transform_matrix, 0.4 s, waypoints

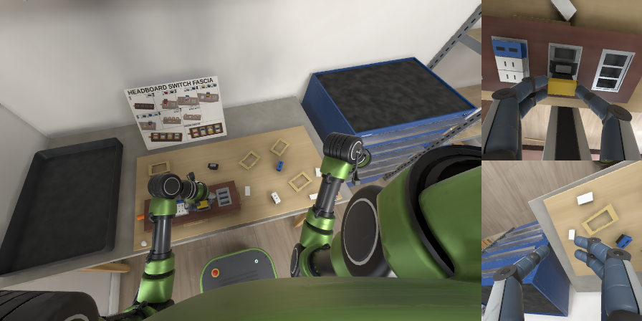R 338 -463 200, 16 -19 -97, 25 96 -14, 38, tips 0 -28 145, 12 27 146, -12 27 146. L 373 74 90, 1 0 -100, 1 -100 0, 40, tips 0 29 145, 12 -28 147, -12 -28 146. Base. Head -14 59. Camera 98 -17 833, 50 -12 -86, -24 -97 0
right matrix: -0.955 0.252 0.157 0.338 0.222 0.957 -0.186 -0.463 -0.197 -0.143 -0.970 0.200; gripper: 0.038; thumb: 0.000 -0.028 0.145; index: 0.012 0.027 0.146; middle: -0.012 0.027 0.146
left matrix: 1.000 0.011 0.012 0.373 0.011 -1.000 0.004 0.074 0.012 -0.004 -1.000 0.090; gripper: 0.040; thumb: 0.000 0.029 0.145; index: 0.012 -0.028 0.147; middle: -0.012 -0.028 0.146
base: 0.000 0.000 0.000
head: -0.243 1.029

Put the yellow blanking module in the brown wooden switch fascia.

right matrix: -0.955 0.252 0.157 0.338 0.221 0.957 -0.187 -0.463 -0.197 -0.144 -0.970 0.200
left matrix: 1.000 0.017 0.016 0.373 0.017 -1.000 0.001 0.074 0.016 -0.001 -1.000 0.074; gripper: 0.024; thumb: 0.000 0.024 0.144; index: 0.012 -0.023 0.146; middle: -0.012 -0.024 0.146
head: -0.240 1.029
